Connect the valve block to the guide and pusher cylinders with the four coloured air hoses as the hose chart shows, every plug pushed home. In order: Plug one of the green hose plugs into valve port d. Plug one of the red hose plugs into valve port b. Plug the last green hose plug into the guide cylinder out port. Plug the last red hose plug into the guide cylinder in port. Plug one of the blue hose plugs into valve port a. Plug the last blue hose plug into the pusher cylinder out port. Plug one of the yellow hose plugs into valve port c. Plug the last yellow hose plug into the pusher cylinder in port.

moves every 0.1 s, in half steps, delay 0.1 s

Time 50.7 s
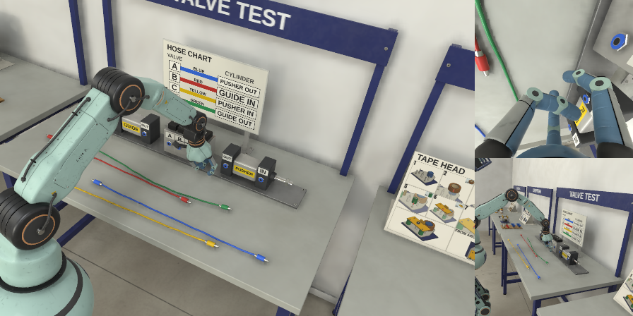C537 R496742548519597515578476557035t500529602i521512646m479512647e439630485

R526504469499530502500
R526504469499530502500
R526504469497532500500
R525506466498532499500
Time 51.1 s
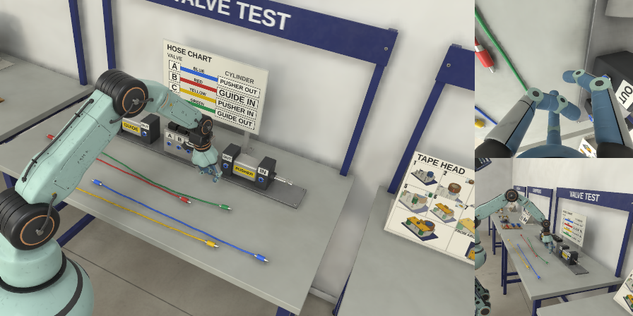C537 R502742541521597509590478538035t500529602i521512646m479512647e441630483

R525508466500530500500
R524508465500530500500
R522510464500532500500
R519512464500532500500
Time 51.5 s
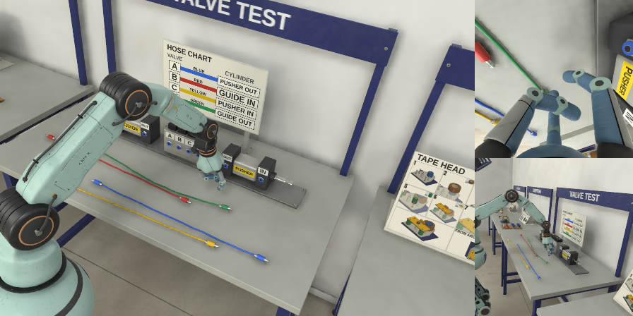C537 R507744533522597504596478515035t500529602i521512646m479512647e444631481

R518516466498530499500
R518518463498530499500
R515518464500530500500
R513516467500526500500
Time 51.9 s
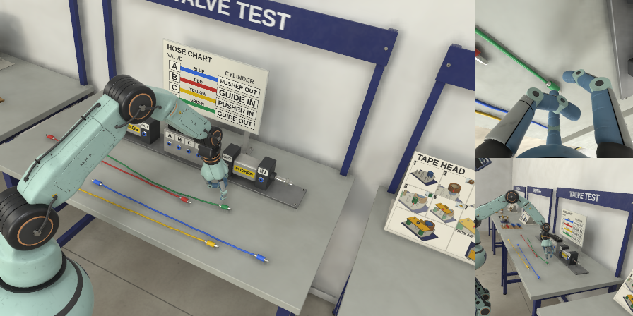C537 R511748525522597498597477492035t500529602i521512646m479512647e447632480

R510512473500522500500
R508508479500518500500
R505506484500512500500
R502504491
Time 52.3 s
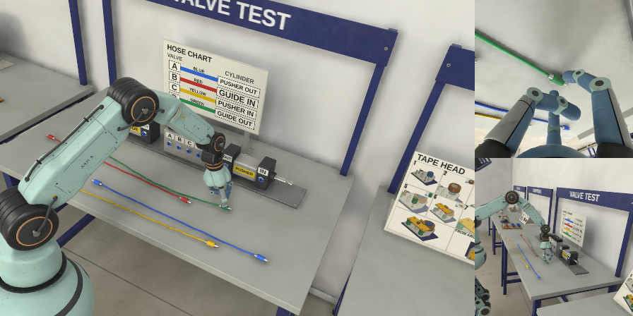C537 R513750520522597496595478479035t500529602i521512646m479512647e449633479

hold
hold
R500502500500502500500
R500506500500506500500
R499510502500508500500
